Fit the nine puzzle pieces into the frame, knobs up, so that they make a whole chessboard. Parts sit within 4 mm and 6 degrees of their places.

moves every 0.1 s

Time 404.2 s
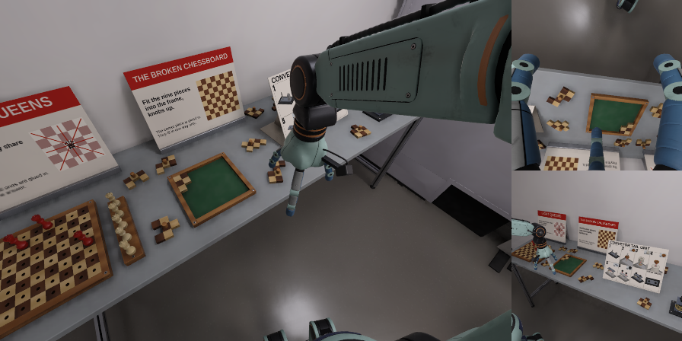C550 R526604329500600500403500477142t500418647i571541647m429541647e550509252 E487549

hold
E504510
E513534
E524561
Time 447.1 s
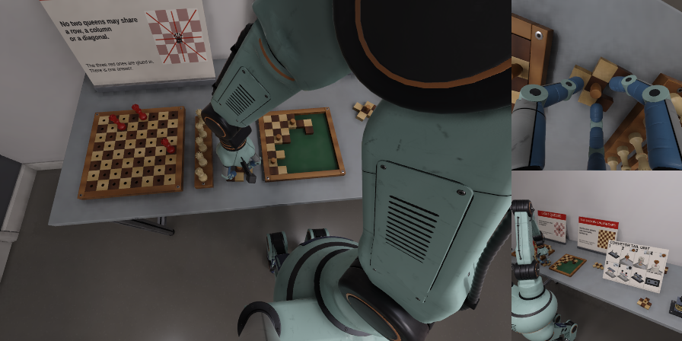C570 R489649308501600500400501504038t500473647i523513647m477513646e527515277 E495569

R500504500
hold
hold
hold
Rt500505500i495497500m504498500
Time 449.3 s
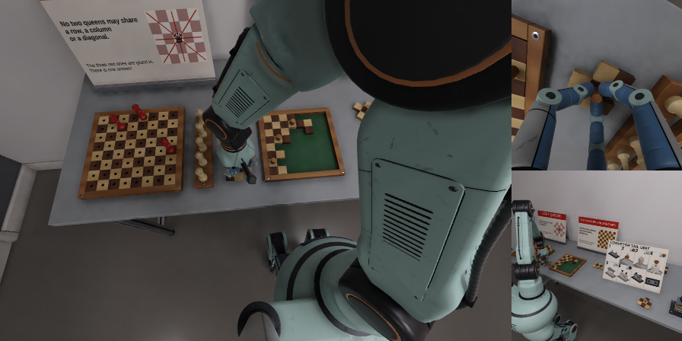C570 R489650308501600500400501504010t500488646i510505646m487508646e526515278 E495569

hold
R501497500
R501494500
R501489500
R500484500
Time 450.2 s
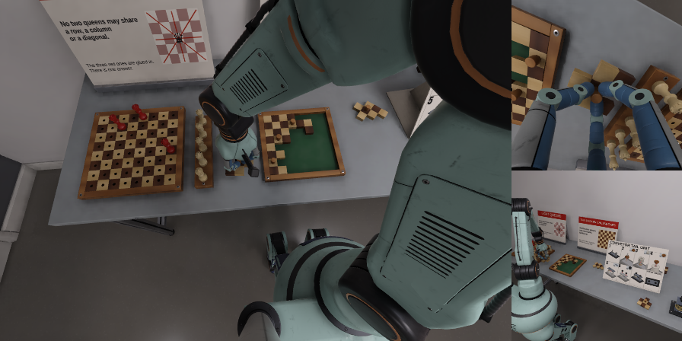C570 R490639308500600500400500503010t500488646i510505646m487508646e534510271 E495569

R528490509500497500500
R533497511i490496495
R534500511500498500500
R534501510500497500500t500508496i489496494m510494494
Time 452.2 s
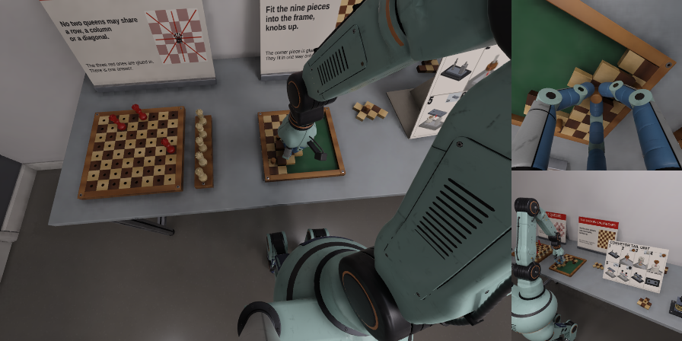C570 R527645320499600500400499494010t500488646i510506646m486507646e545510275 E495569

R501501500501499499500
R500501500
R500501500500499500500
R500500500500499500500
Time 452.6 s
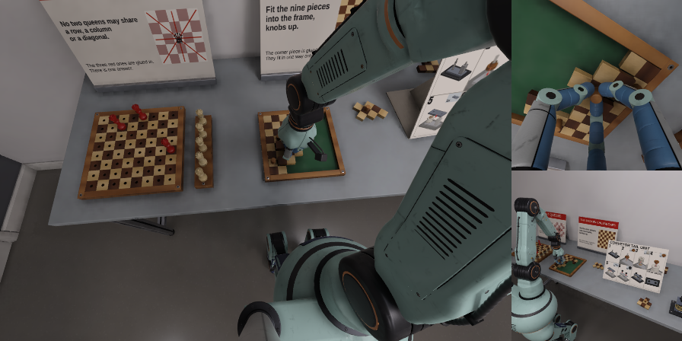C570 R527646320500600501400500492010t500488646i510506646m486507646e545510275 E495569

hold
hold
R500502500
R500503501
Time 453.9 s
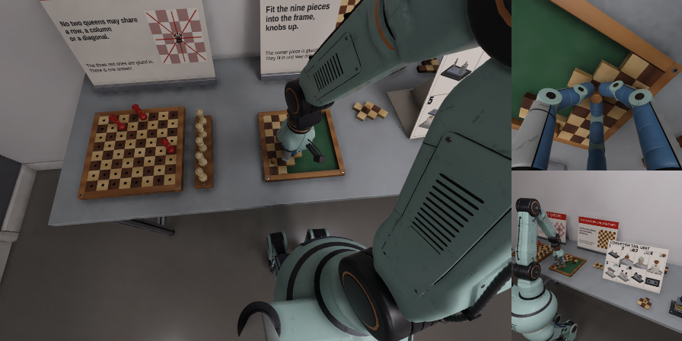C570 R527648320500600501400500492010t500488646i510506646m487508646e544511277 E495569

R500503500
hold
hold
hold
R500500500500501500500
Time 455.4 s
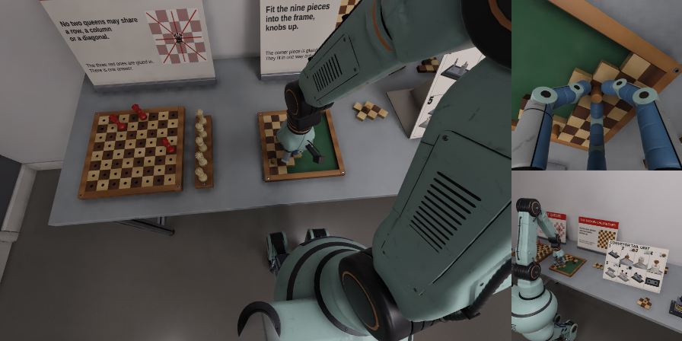C570 R527649320500600501400500493024t500481646i516509646m481511646e543511278 E495569

Rt500490500i510506500m494503500
Ri505503500
hold
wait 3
R500497500
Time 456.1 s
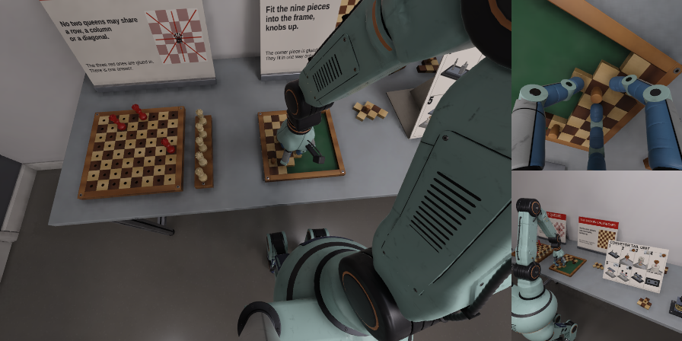C570 R527649320500600501400500493037t500473646i523513646m477513646e543511278 E495569

R500494500
R499488500
R500482500
R506478503
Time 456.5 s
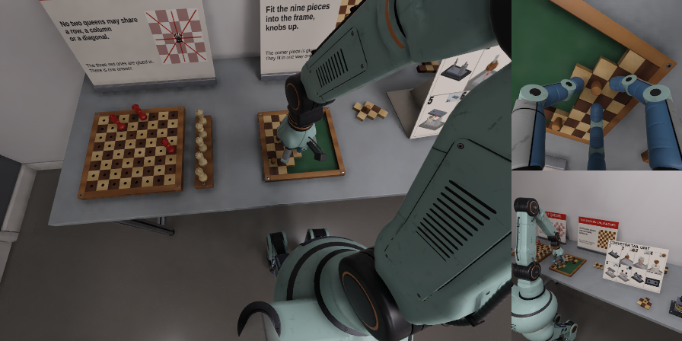C570 R526644320500600502400500493037t500473646i523513646m477513646e545509274 E495569

R514477508
R526485516500502500500
R536496522499503500500
R541500526499504500500
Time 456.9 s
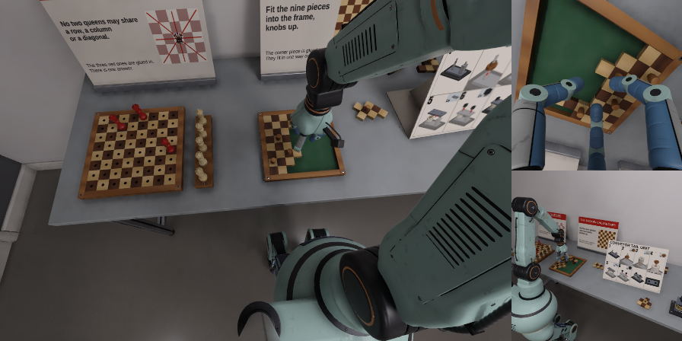C570 R537637327500600501400500495037t500473646i523513646m477513646e549508272 E495569

R541500526500505499500
R541500525500506499500
R540501525500505499500
R541500527500505499500
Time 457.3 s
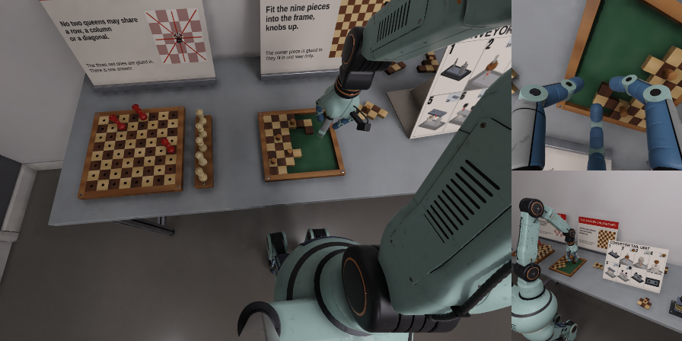C570 R552637336499600501400499502037t500473646i523513646m477513646e553511279 E495569

R541500527500505499500
R541500526500505499500
R541500525500505500500
R540500525500505500500
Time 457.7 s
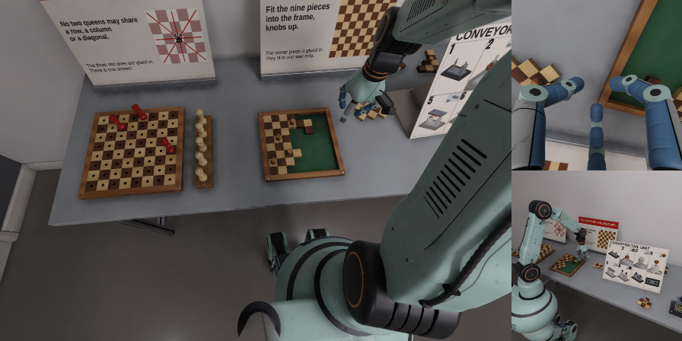C570 R572637349499600500401499510037t500473646i523513646m477513646e559516287 E495569

R540501524500505499500
R539503524500504499500
R537506523
R527515516501501499500
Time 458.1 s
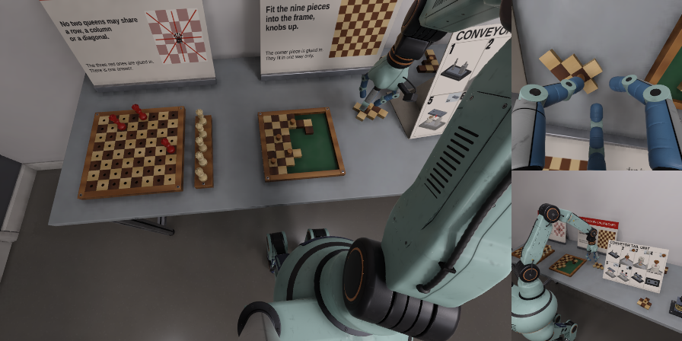C570 R589638360499600499401499516037t500473646i523513646m477513646e567522295 E495569

R516523508
R506523503
R501520501
R500514501500500500500
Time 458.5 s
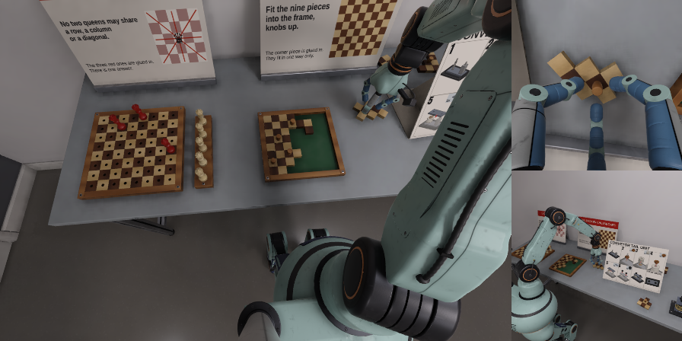C570 R593648362500600500401500516037t500473646i523513646m477513646e570528301 E495569

R500509500
R500504500
hold
hold
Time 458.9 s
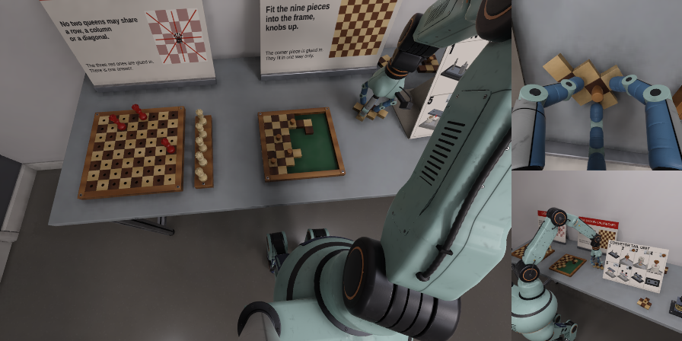C570 R593650362500600500401500516037t500473646i523513646m477513646e571529302 E495569

Rt500504500i496498500m504498500
hold
Rt500504500
Rt500504500i496498500m504498500
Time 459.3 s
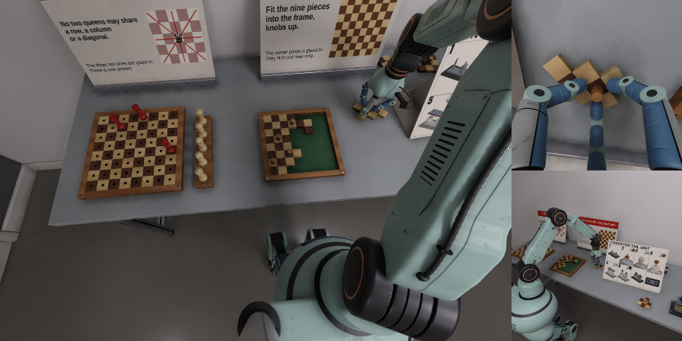C570 R593650362500600500401500516029t500477646i520511646m480511646e571529302 E495569

Rt500504500i496498500m504498500
Rt500504500m504498500
Rt500504500i496498500m504498500
Rt500504500i496498500m504498500
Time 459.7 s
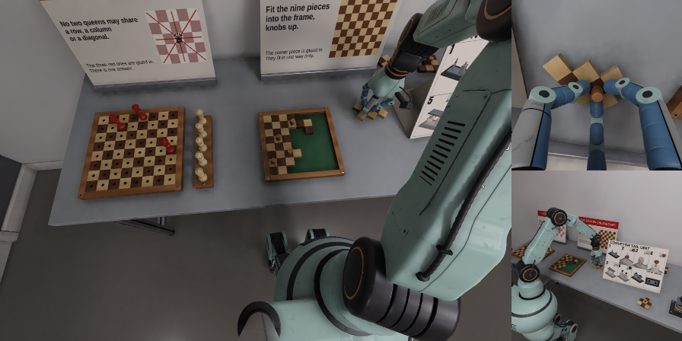C570 R593650362500600500401500516021t500482646i516509646m484509646e571529302 E495569

Rt500504500i496498500m504498500
Rt500504500i496498500m504498500
Rt500504500i496498500m504498500
Rt500504500i498499500m502499500
Rt500501499i497498498m503498498
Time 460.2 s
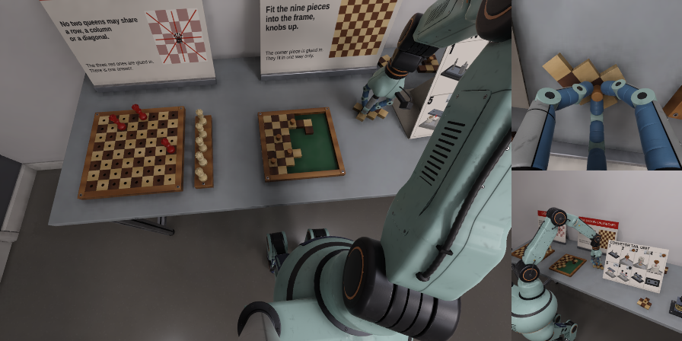C570 R593650362500600500401500516013t500486647i513507647m488507647e571529302 E495569

Rt500505497i492495495m508495495
Rt500509495i487493492m513492492
Rt500510495i487493492m514492492
Rt500510495i487493493m513493493
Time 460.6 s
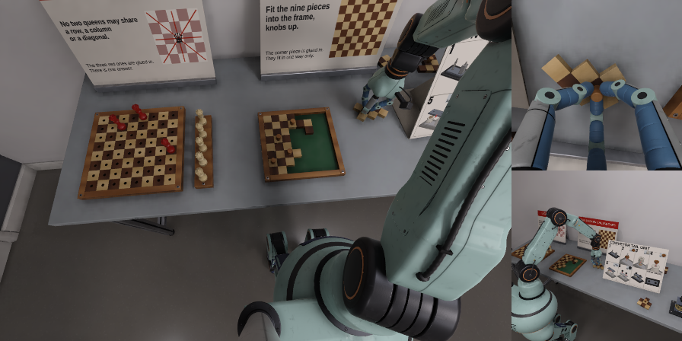C570 R593650362500600500401500516010t500487646i512506646m489506646e571529302 E495569

hold
R500498500
R500496500
R500492500
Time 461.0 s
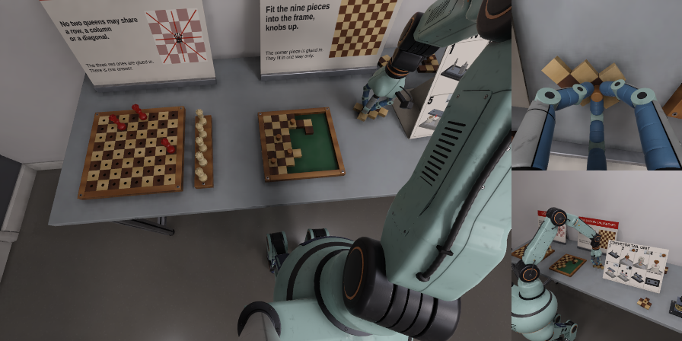C570 R593649362500600500401500516010t500487646i512506646m489507646e570529302 E495569

R500488500
R500484500
R499482499500501500500
R497478498500504500500
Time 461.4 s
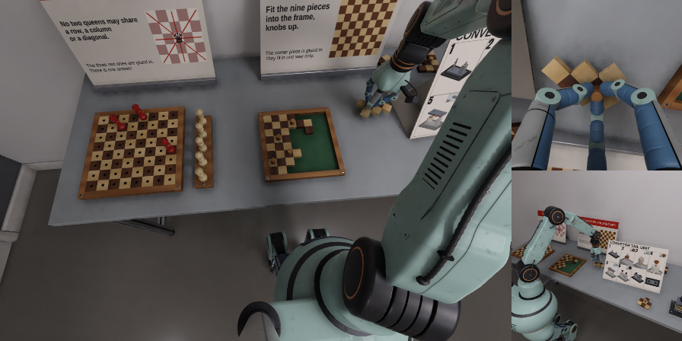C570 R593643362500600500401500517010t500487646i512506646m489507646e569526299 E495569

R494475495500508500500
R485482490500512500500
R477492486500516500500
R473498485500518500500
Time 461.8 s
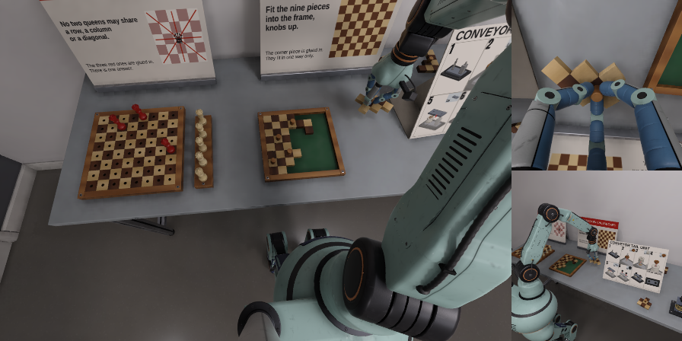C570 R587636358500600500406500534010t500487646i512506646m489507646e565520293 E495569

R473500485499518500500
R473500484499518500500
R473500484500517500500
R472499484500517500500
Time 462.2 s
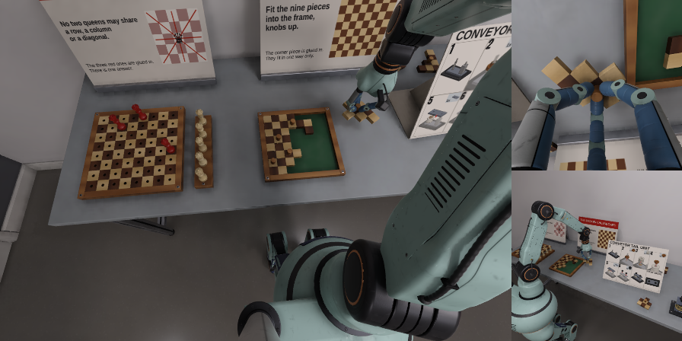C570 R577636352501600500417500555010t500487646i512506646m489507646e560516287 E495569

R472499484500517500500
R473500483500518500500i487495493m511492493
R473500482500518501500
R473500483500517501500
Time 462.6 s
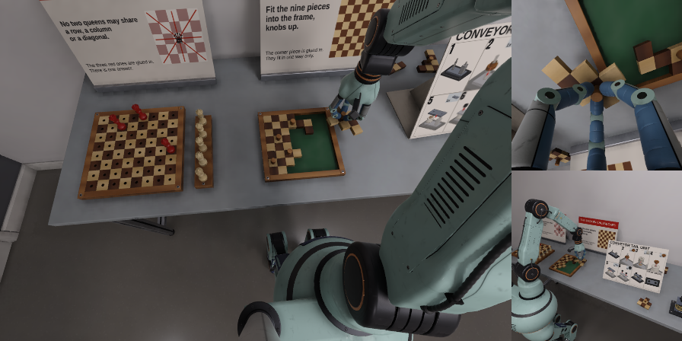C570 R563636344501600501436500577010t500487646i511506646m489506646e556512282 E495569

R473500483499516500500
R475503484499511500500
R479507486
R486512491
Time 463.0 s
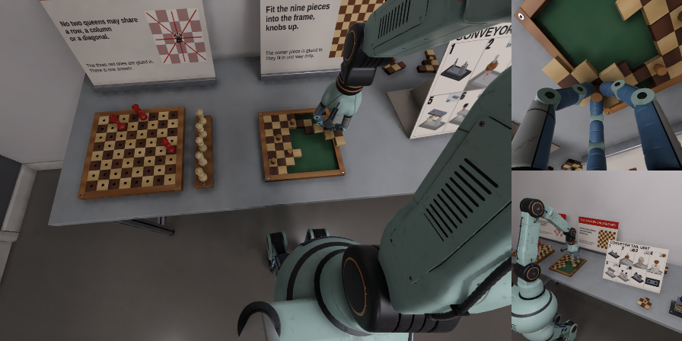C570 R554637338501600500450501586010t500487646i511506646m489506646e553511278 E495569

R493516496
R498516498
R500513500
R500508501
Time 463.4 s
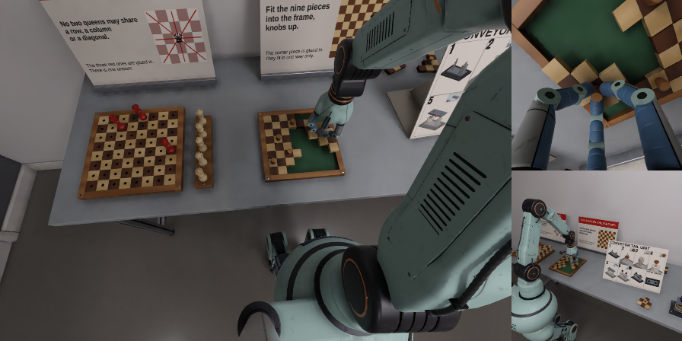C570 R551643336501600500449501586010t500487646i511506646m489506646e552513282 E495569

R500505501
hold
hold
R500500500
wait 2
R500501500500501500500
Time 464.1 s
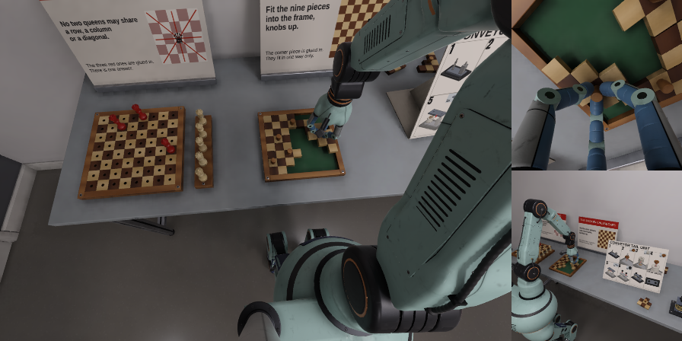C570 R551645336501600500449501586010t500487646i511506646m489506646e552513283 E495569

R500502501500502500500
R500502501500503500500
R499502501500503500500
hold
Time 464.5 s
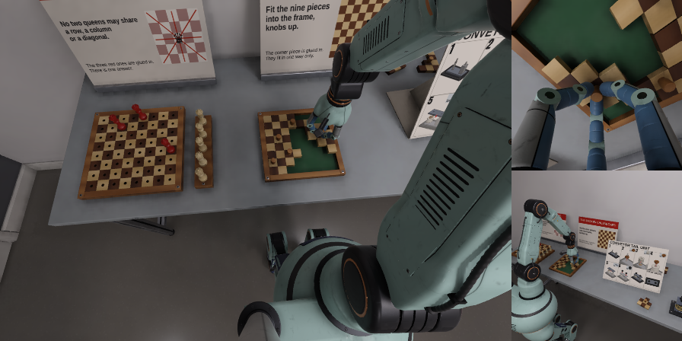C570 R551646336501600500453501588010t500487646i511506646m489506646e552514284 E495569

R500501500
hold
hold
R500501500
R500502500
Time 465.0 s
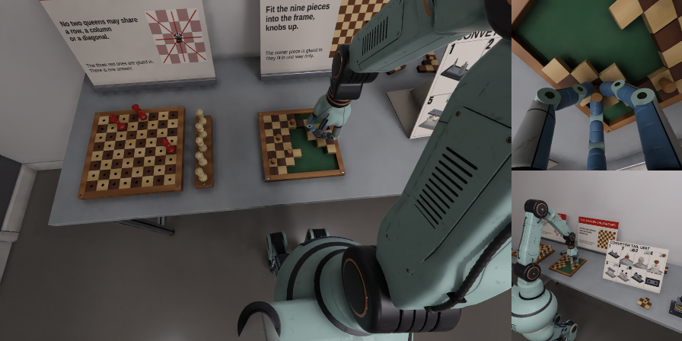C570 R551646336501600500453501588010t500487646i511506646m489506646e552514284 E495569

R500502500
R500502499
hold
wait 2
R500501501
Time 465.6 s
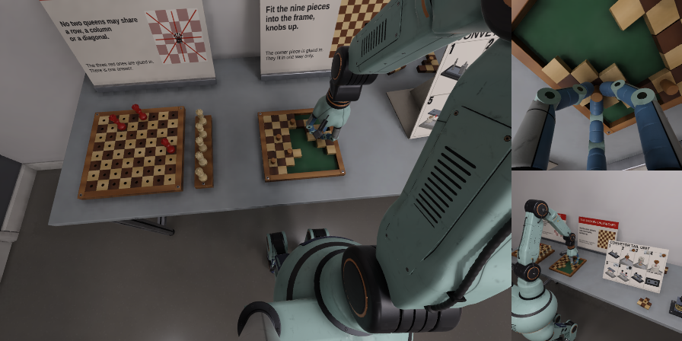C570 R551647336501600500453501588010t500487646i511506646m489506646e552514285 E495569

R499503501
R499504500
R500504500
hold
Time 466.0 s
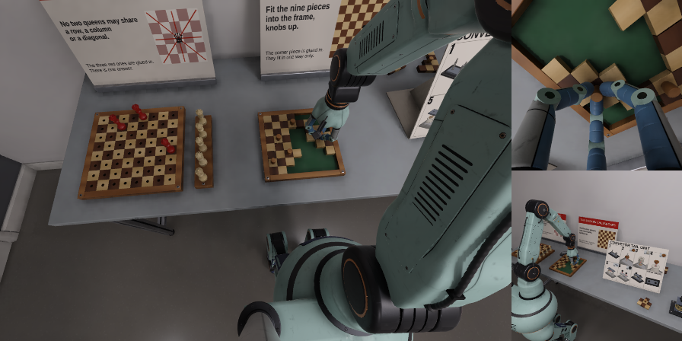C570 R551649336501600499453501588010t500487646i511506646m489506646e552515286 E495569

hold
hold
R500501500
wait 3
Rt500505497i494497497m506496497
Rt500499500i499500500m501500500
Rt500498500i502501500m498501500
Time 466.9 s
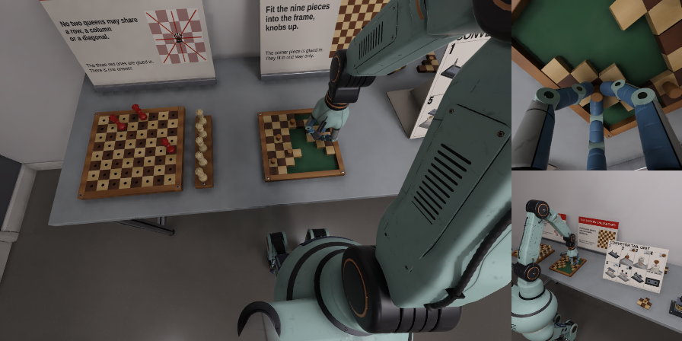C570 R551649336501600500453501588011t500487646i512507646m488506646e552515286 E495569

Rt500496500i504502500m496502500
Rt500490500i509505500m490506500
Rt500488500i511506500m489506500
Rt500491500i508505500m492505500
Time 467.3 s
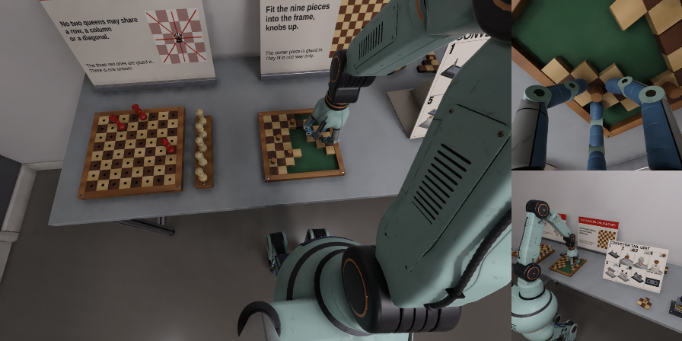C570 R551649336501600500453501588032t500476646i521512646m479512646e552515287 E495569

hold
Rt500499501i501501501
hold
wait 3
R500489500
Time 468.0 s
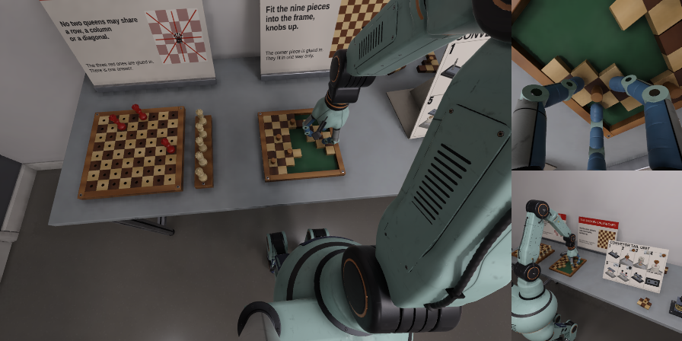C570 R551649336501600499453501588037t500473647i523513647m477513646e552515286 E495569

R500478500
R501474500
R501476501
R500486501
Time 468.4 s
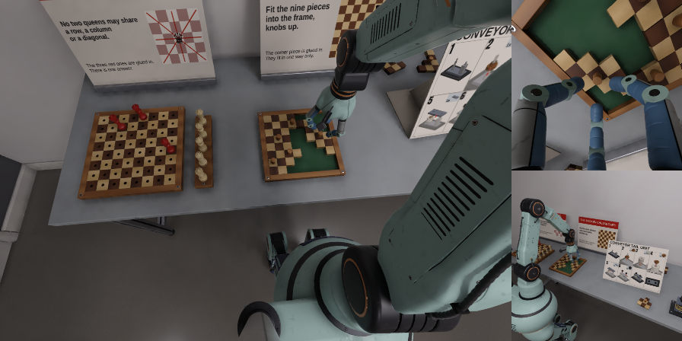C570 R551638337501600500453500588037t500473647i523513647m477513646e552511279 E495569

hold
R500500500
hold
R500499500
R500494500e500494500
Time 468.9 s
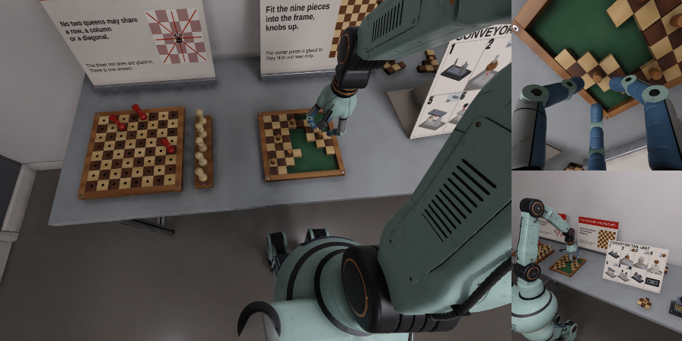C570 R551638337501600499453501588037t500473647i523513647m477513646e552511278 E495569

R500485501e500485501
R500477503e500477502
R500474503e500474501
R500474502e500474501
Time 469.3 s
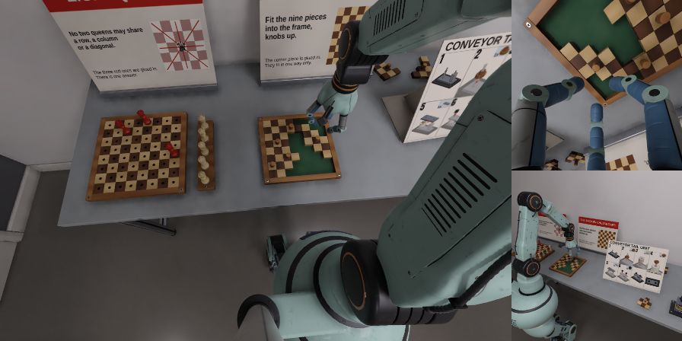C570 R551636338501600500453500588037t500473647i523513647m477513646e552511278 E495569

R500480500500500500500e500476504
R500484499e500477507
R500492498e500481510
R500499496499500500500
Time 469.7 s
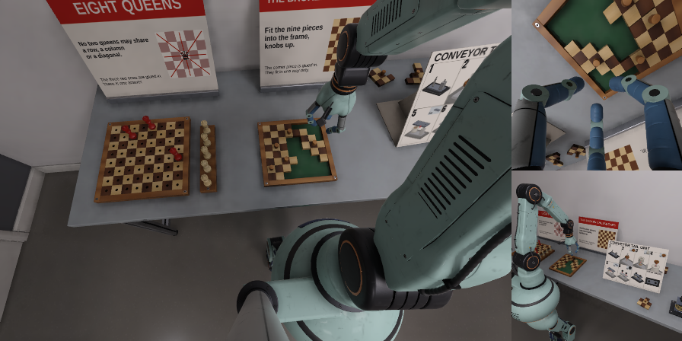C570 R551638339501600500453500588037t500473647i523513647m477513646e552510282 E495569

hold
hold
hold
hold
